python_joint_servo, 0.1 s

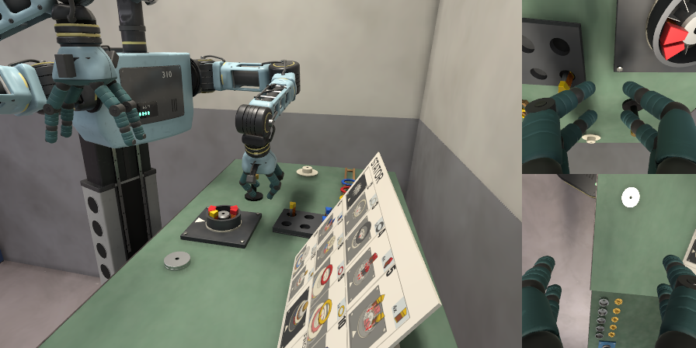R joints 110 78 -75 123 113 -115 23, 341 -305 321, 0 0 -100, 88 47 0, 112, tips 19 -66 131, 19 66 131, -19 66 131, -19 -66 131. L joints 92 18 -103 95 94 -101 98, 403 91 100, -14 38 -91, -94 -35 0, 28, tips 19 22 131, 19 -22 131, -19 -22 131, -19 22 131. Torso joints 729. Base. Camera 867 -594 451, -53 77 -35, 82 57 0
right.servo_j([1.914, 1.353, -1.317, 2.146, 1.979, -2.009, 0.405])
right.gripper.move(0.112)
right.move_thumb(0.019, -0.066, 0.131)
right.move_index(0.019, 0.066, 0.131)
right.move_middle(-0.019, 0.066, 0.131)
right.move_ring(-0.019, -0.066, 0.131)
left.servo_j([1.599, 0.308, -1.798, 1.664, 1.636, -1.761, 1.707])
left.gripper.move(0.028)
left.move_thumb(0.019, 0.022, 0.131)
left.move_index(0.019, -0.022, 0.131)
left.move_middle(-0.019, -0.022, 0.131)
left.move_ring(-0.019, 0.022, 0.131)
torso.move(0.729)
base.move(0.000, 0.000, 0.000)

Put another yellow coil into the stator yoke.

right.servo_j([1.913, 1.354, -1.318, 2.147, 1.979, -2.008, 0.405])
left.servo_j([1.566, 0.400, -1.767, 1.544, 1.755, -1.746, 2.032])
left.move_ring(-0.019, 0.021, 0.131)
